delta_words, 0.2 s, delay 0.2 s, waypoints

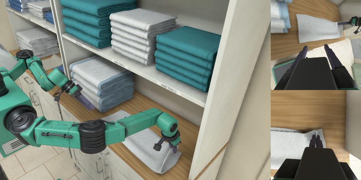R 183 775 672, 24 94 24, 61 4 -79, 3. L -230 675 864, 67 72 -18, 46 -59 -66, 61. Camera 810, 0 55 84, 100 0 0

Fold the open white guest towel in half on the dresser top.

R up 6 tipaway 0 close 2 L right 0
